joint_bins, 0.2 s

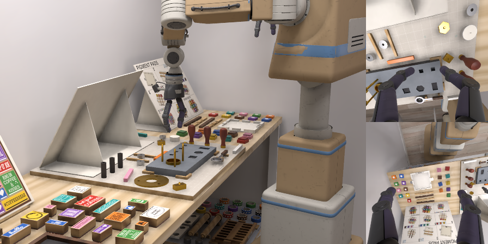R joints 132 30 -93 124 -84 40 96, 287 -195 401, 0 0 -100, 0 100 0, 126, tips 0 -74 146, 0 74 147. L joints 89 29 -113 90 -66 -1 -117, 399 255 105, -1 0 -100, 5 -100 -1, 52, tips 0 35 146, 0 -34 146. Torso joints 599. Base. Camera -598 1701 540, 54 -81 -23, -83 -56 1

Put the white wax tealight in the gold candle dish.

128 128 128 128 128 128 128 255 128 128 128 128 128 128 122 88 127 77 130 143 113 106 128 128 128 128 128 128 128 128 128 128
